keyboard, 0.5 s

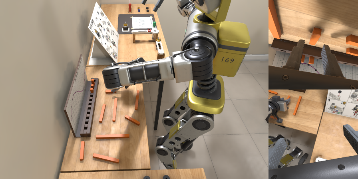R 85 392 1082, -51 82 -27, -47 -1 88, 110. L -114 731 782, -70 71 -6, 9 0 -100, 34. Base. Camera 769, 0 69 72, 100 0 0

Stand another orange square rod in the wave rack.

L> a1 f17
